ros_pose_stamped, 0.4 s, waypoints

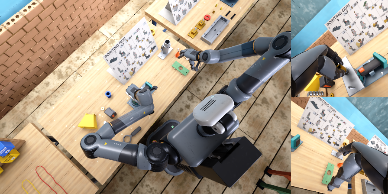R 392 -319 257, 0 0 -100, 100 0 0, 96, tips 17 -13 122, 29 106 123, 6 107 125, -18 107 121. L 456 61 205, 0 -1 -100, -99 -13 0, 13, tips 17 -31 124, 25 -61 125, 6 -61 125, -14 -43 57. Base. Camera 136 242 1302, 22 -19 -96, -64 -77 0
right_pose: {position: {x: 0.3917, y: -0.3186, z: 0.2573}, orientation: {x: -0.707, y: -0.707, z: 0.000, w: 0.000}}
right_gripper: {position: 0.0960}
right_thumb: {thumb_x: 0.0168, thumb_y: -0.0127, thumb_z: 0.1219}
right_index: {index_x: 0.0291, index_y: 0.1060, index_z: 0.1235}
right_middle: {middle_x: 0.0056, middle_y: 0.1070, middle_z: 0.1246}
right_ring: {ring_x: -0.0180, ring_y: 0.1068, ring_z: 0.1211}
left_pose: {position: {x: 0.4563, y: 0.0612, z: 0.2050}, orientation: {x: 0.751, y: -0.660, z: 0.004, w: 0.002}}
left_gripper: {position: 0.0134}
left_thumb: {thumb_x: 0.0171, thumb_y: -0.0309, thumb_z: 0.1237}
left_index: {index_x: 0.0247, index_y: -0.0607, index_z: 0.1249}
left_middle: {middle_x: 0.0056, middle_y: -0.0608, middle_z: 0.1246}
left_ring: {ring_x: -0.0136, ring_y: -0.0431, ring_z: 0.0565}
base: {forward: 0.0000, left: 0.0000, turn_left: 0.000}

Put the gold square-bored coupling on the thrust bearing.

left_pose: {position: {x: 0.4563, y: 0.0609, z: 0.1949}, orientation: {x: 0.752, y: -0.660, z: 0.007, w: 0.002}}
left_gripper: {position: 0.0001}
left_thumb: {thumb_x: 0.0190, thumb_y: -0.0466, thumb_z: 0.1192}
left_index: {index_x: 0.0238, index_y: -0.0528, index_z: 0.1225}
left_middle: {middle_x: 0.0056, middle_y: -0.0529, middle_z: 0.1209}
left_ring: {ring_x: -0.0135, ring_y: -0.0432, ring_z: 0.0565}
